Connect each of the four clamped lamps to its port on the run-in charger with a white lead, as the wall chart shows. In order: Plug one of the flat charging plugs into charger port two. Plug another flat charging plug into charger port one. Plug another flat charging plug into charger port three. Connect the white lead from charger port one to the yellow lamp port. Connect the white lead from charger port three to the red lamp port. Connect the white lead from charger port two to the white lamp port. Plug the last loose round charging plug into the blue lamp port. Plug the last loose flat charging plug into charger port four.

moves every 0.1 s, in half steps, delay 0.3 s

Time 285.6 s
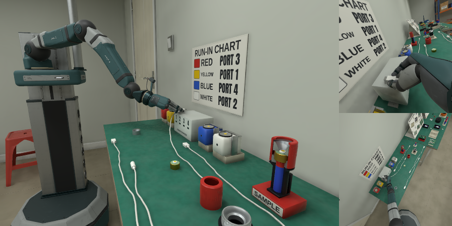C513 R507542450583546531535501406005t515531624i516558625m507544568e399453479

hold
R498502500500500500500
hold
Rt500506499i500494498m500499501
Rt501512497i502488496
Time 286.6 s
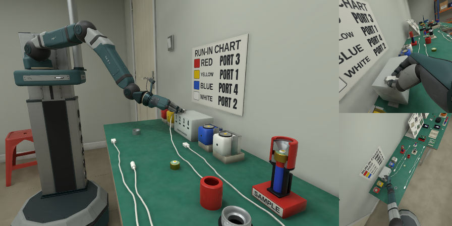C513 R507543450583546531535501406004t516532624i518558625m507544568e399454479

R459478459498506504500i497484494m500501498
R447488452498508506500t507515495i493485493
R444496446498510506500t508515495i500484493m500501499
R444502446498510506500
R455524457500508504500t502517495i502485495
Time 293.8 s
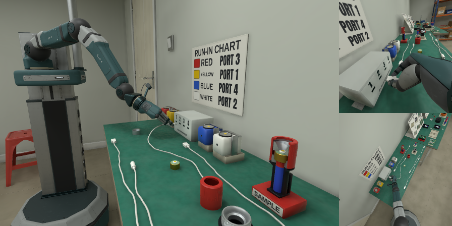C513 R494553433570567526533502406005t515532624i517558625m507545562e395452471

hold
hold
hold
hold
hold
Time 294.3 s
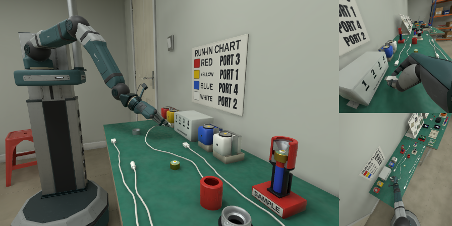C513 R492553432570567525532502405005t516531624i516558625m507545562e394451470

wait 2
R515496509504500496500
R531494516507502492500
R533494518505500492500
R525496512
R518498507500498498500
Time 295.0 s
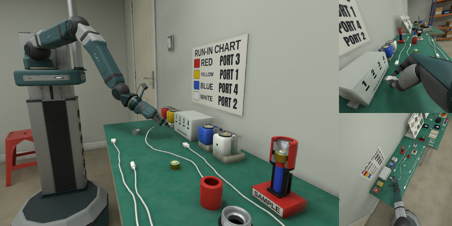C513 R494552433572565526531503405005t516531624i516558625m507545562e395452471

R516500505500498500500
R514500505t501516495
R512498503
Rt502518494i503483493
Rt503521492i504479491
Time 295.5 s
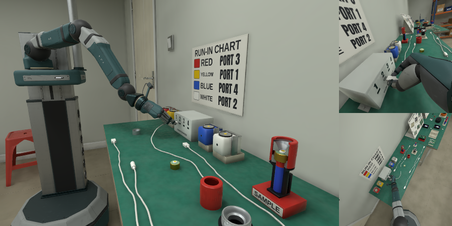C513 R499552436573563527532503405005t516532624i516558625m507545562e397455473

Rt504525490i505476489
Rt505528488i505473487
R504500500t505532486i506469484
R494500498t506534484i507467482
R480502493500502500500
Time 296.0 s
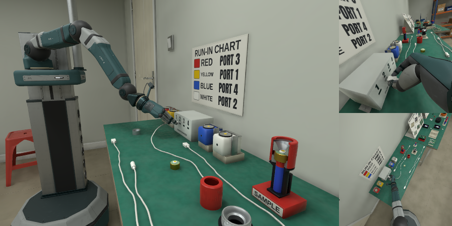C513 R500552436573563527532503405004t514532624i516558625m507545563e397455473

R471502490500504500500t506531486i506470484
R469500488t504524491i504476489m500501499
R471498488500504500500t503516495i503483494
R473498488t502515495i502485494
R482498493500502500500i502484494
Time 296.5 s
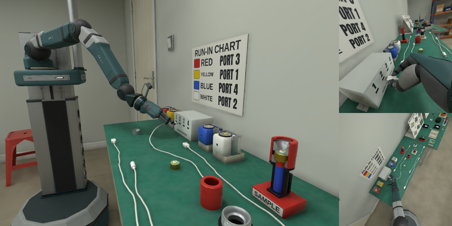C513 R496552435573563526531503405004t515532624i516558625m507545562e395453472

R492500497m500500501
hold
hold
hold
hold
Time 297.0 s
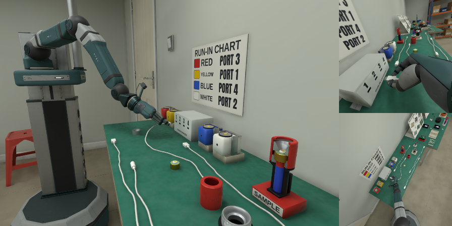C513 R491552433574563525529503404005t515532624i517558626m507546562e394451471

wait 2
Rt503516495
R500500500
R510508503503502492500
R522516506507506484500
R530518508509504487500t503518495i501482493
R532510508507502490500t503516495i501484494
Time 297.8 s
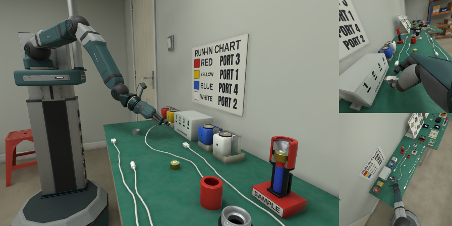C513 R492552432574563525529503404005t516532624i518558626m507546563e395452471

R526502506
R518500505500498498500
R516498505
R512500505t501516495
R510500503t501517494i503482493
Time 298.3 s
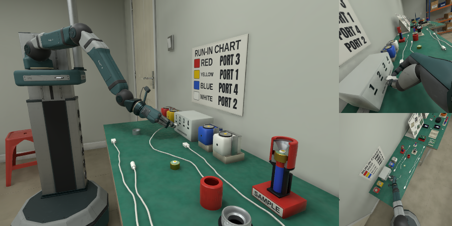C513 R499554434580554526527505404005t517532624i516558626m507546563e397459472

Rt503521492i504479491
Rt504524491i505476489
Rt504527489i505472487
R506498504t505532486i506468483
R498500500t505533485i507467482
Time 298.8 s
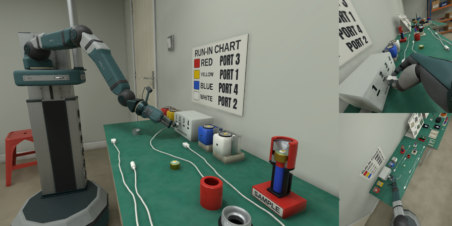C513 R500555435579555526528506404005t516533624i517558626m507546563e397460472

R486500495500502500500
R484498497
R488492501t504528488i506472486
R495490508t503521493i504479491m500500499
R499490510500498500500t502515495i503484494
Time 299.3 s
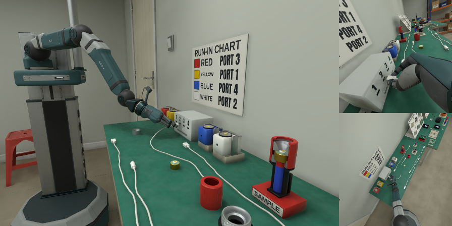C513 R499555435580555526528505404004t516533624i516558625m507546563e397458472

R503494508t501515495
R508498505
R512500505500498500500
R512500507
Rt501517494i502482493m499499501
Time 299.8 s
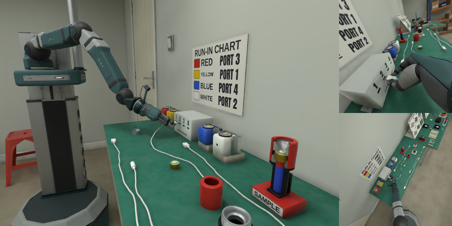C513 R498553436580555526528505404005t517532624i516558626m507546562e397457473

R508498505t502520493i503478491
Rt503524491i505475489
Rt504526489i503471485
R506500504t508529487i500470483
Rt510533484i505467481
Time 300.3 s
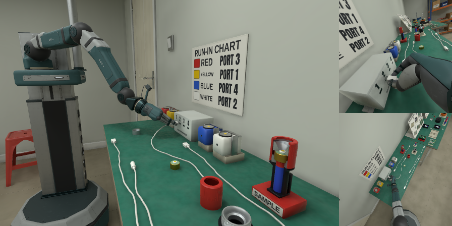C513 R499553436579555527529506404003t514533624i522557626m506545562e397457473

R496500500i506468482
R486498495
R483498491500502500500t509531486i505470484
R489500491t507524491i504477490m500501499
R498504494t505517495i502484494
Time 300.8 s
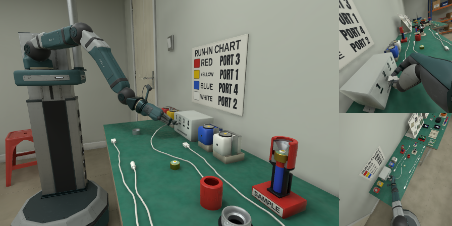C513 R499553437579555527529505404004t513533624i516557625m506545563e397457473

R504506496t504516495i502485494
R504506498t503516495
R506502500t502516495m500500501
R510500505
R514498505
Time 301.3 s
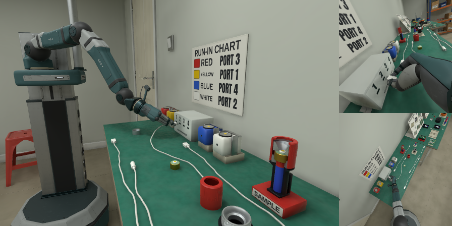C513 R498553435580555526528505404005t518532624i516558626m506546562e397457472

R512500505500498500500
hold
Rt501520493i503481492
Rt502523491i504478490
Rt502527489i504475488
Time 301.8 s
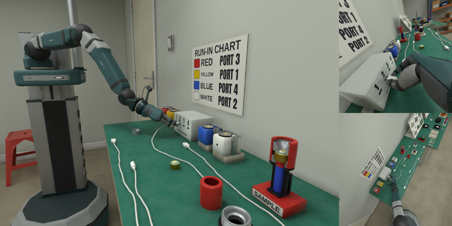C513 R500554436579555527528506404006t518531624i516558625m506546562e397459473

Rt503530487i506472486
R504498502t504537481i508464479
R510498505t504538480i508463477
R514496507502498504500t504538480
R519496511505498508500
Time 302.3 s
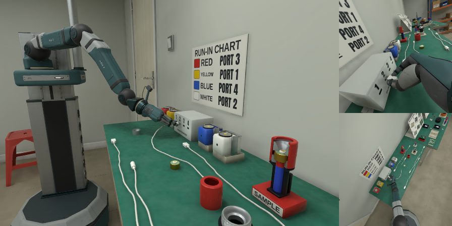C513 R500554436579555527529506404005t517532624i516558625m506546562e397459473

R523496512505498508500
R523498512
R521500511500498498500
R506506504496500496500
R496504502495500492500
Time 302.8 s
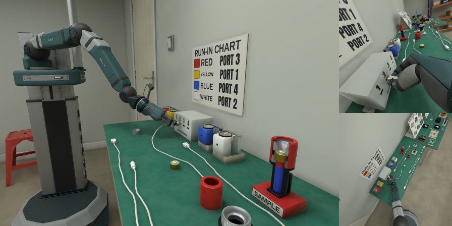C513 R501553436576558529528510405004t516533624i516558625m506546562e397458473

R494504500
R492504497496500496500
R494502500498500498500
hold
R498500500502500502500
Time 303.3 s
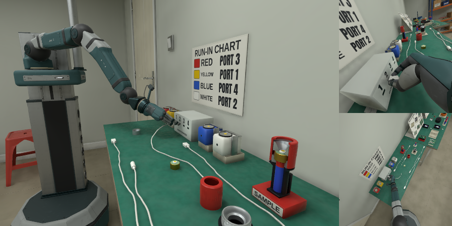C513 R502553437579555528529506405004t514533623i516558625m506546563e397459473

hold
R498500500
hold
R498500500
R498500502
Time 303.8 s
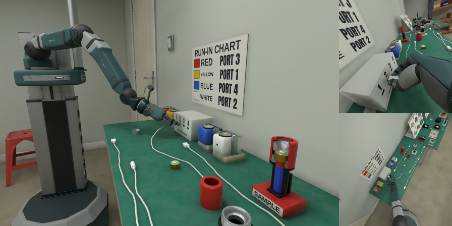C513 R502553437579555527529506404004t515533624i516558625m506546563e397459473

hold
R496500500500500498500
R498500502500500500500
R504500504504500506500
R508498507505500508500t506536481i508463478
R507498509504498506500t505530487i506469484
R507498509t506532485i507467482
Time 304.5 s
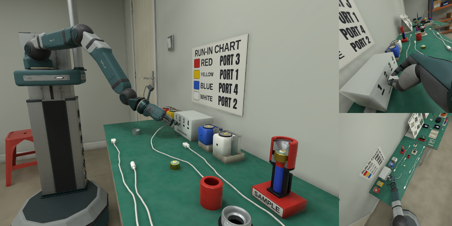C513 R502553437578556528529507405004t515533624i516558625m506546563e397459473

R507496509t507536482i508463478
R510496507t508537481i509462477
R510500505502500500500
R510502505
R510506507
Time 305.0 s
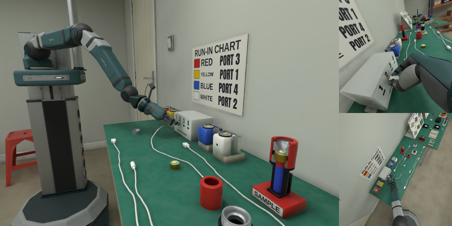C513 R502553437577557529529509405004t513534623i516558625m506546563e397458473

R509506511500498500500
R509502513
R509500511
R509500509
R508502507
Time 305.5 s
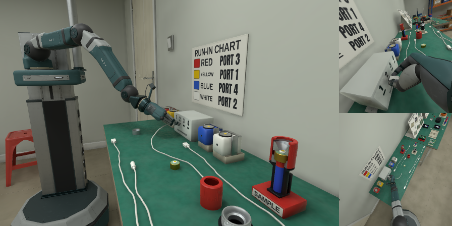C513 R502553437577557529529510405003t513534623i516558625m506546563e397458474

R502504504496500496500
R496504502495500492500
R492504499495500492500
R492504499
hold
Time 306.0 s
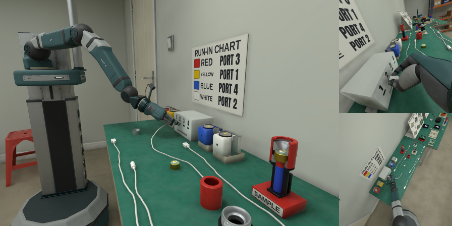C513 R502553437578556528529507405004t514534623i516558625m506546563e397459473

R496500500
R498500500
R498500502502500502500
hold
R498500500
R498500500
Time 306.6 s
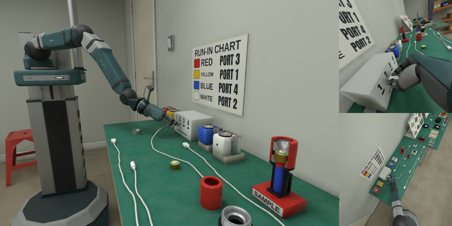C513 R502553437579555527529505404004t516533624i516558625m506546563e397459473

R498500502
Rt504524491i505475489
Rt501504499i501495499
Rt500498500i500502500
Rt500497500i500503500
R500500500t500494499i499507499m500500502
Rt500494500i499507499m500498506
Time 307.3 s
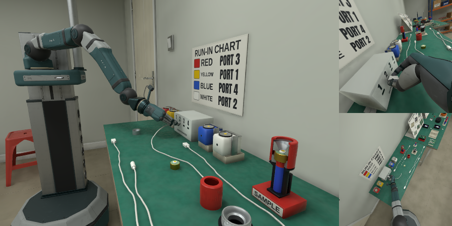C513 R502553437579555528529506404006t515532624i516559626m506546563e397459473

Rt500497501m500499504
Rt500500501i500502500m500499506
Rm500501504
hold
R498498500498500500500i500499500m500500502
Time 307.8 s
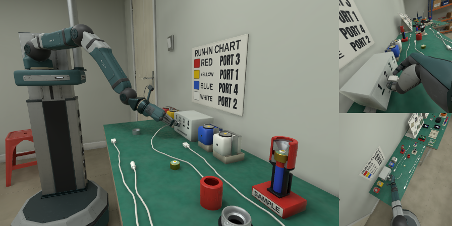C513 R502553437579555528529506405016t515525624i515567625m506544567e397459473

R494498500494498502500m500500502
R490498497490496503500
R490498497490494505500m500500502
R492498497492496503500
hold
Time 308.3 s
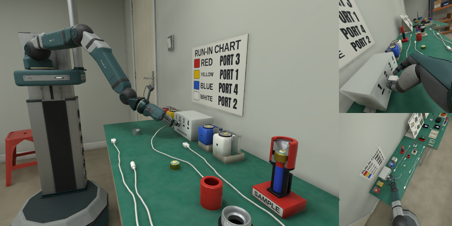C513 R501553437578556527530504405015t515526624i515567625m506544572e397458473

Rm500499501
hold
hold
hold
hold
hold
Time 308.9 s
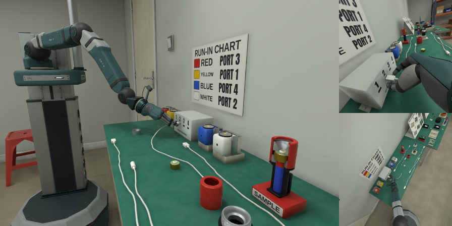C513 R500553436576559526532500405014t515526624i515567625m506543574e397457473

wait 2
Rt500505500i500497500
hold
Rt500505500i500496500
Rt500505500i500496500
Rt500504500i500496500
Rt499500500i500496500
Rt500510496i501491497m500500499
Rt502526489i504477490m500500497
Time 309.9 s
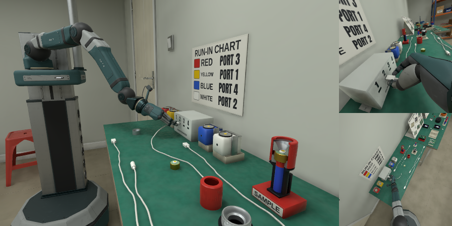C513 R500553436576559526532500405005t515533625i515562625m506543574e397457473

Rt505538480i507466481
Rt505539479i507464479m500500497
Rm500500497
Ri507464479m500500497
Rm500500497
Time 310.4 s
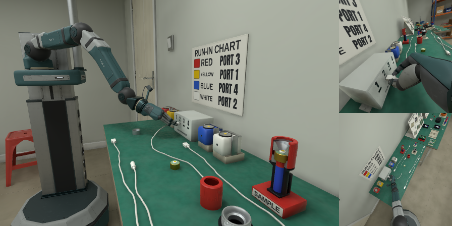C513 R500553436576559526532500405002t515535623i516560625m506543571e397457473

Rt506537480m500500497
hold
R502498502m500500497
R508498505502500504500
R514498507506500506500
R521498510507500511500m500501498
R523498512509500511500
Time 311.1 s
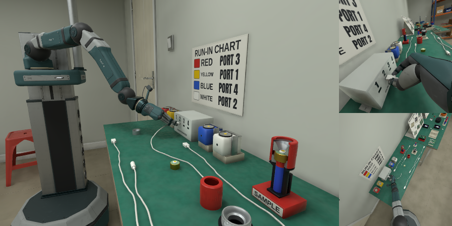C513 R500553436576559526532501405002t515536623i516560625m507544565e397457473

R517498511505498508500
R513500511500498502500
R506504506494498494500
R500504504491498487500
R498504502491498489500
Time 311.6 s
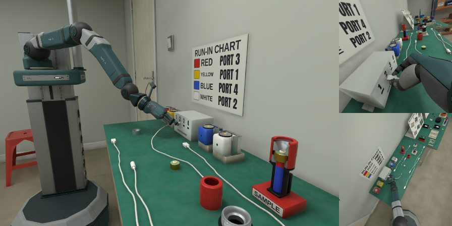C513 R501553437572563529531508405002t512536623i516561625m507545563e397456473

R498502502493498491500t507537480
R498502500
R500502502
R502500504502500502500
R504498504504500504500
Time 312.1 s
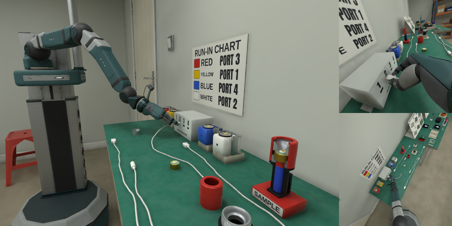C513 R501553437576559527533500406002t513536623i516561625m507545563e397458473

hold
hold
R502500504t505534483i506467482
Rt502516494i502484494
Rt500499500i500501500
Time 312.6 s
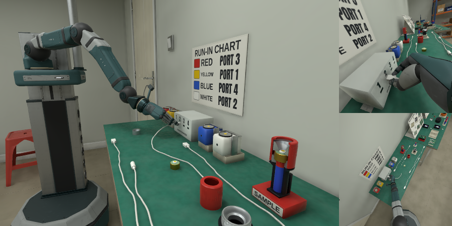C513 R501553437575560527533502405002t513536623i516560625m507545563e397457473

Rt500497500i500502500
Rt501496500i501504500
Rt501493500i500505500m500499503
Rt502494501i500505500m500499507
Ri499501500m500499508
Ri499499500m500500506
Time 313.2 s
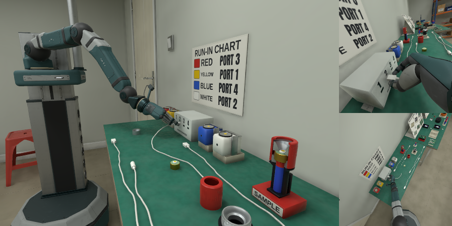C513 R501553437575560527533502406010t513531623i516566625m507544564e397458473

R494494498m500500504
R486488495500502500500
R476480492m500500502
R471474490500504500500
R461458487500504500500
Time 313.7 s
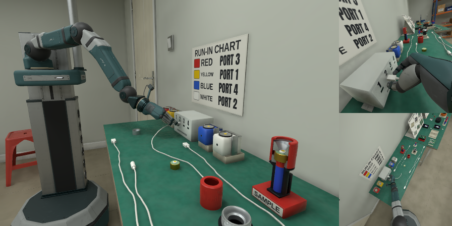C513 R500552437575560527532502405014t514527624i515567625m507543573e397456473

R451446483500506500500
R451442483500506500500
R461452483500504500500
R477468490500504500500
R490488495
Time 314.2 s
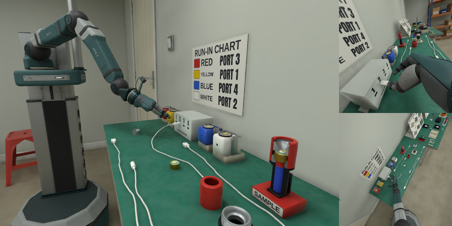C513 R489541433577560524528502404014t514527624i515567625m507543574e392442472

hold
hold
R492490497492496505500t501497500i500503500
R484480495483490511500
R477472490475486516500
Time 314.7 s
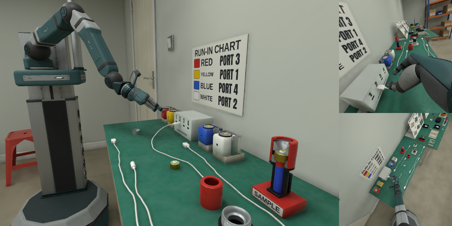C513 R486537432577560523527502404014t514527624i515567625m507543574e390437471

R471468490473484520500
R468468492471482520500
R468468492471482520500
R470474492470482522500
R473478490470482522500
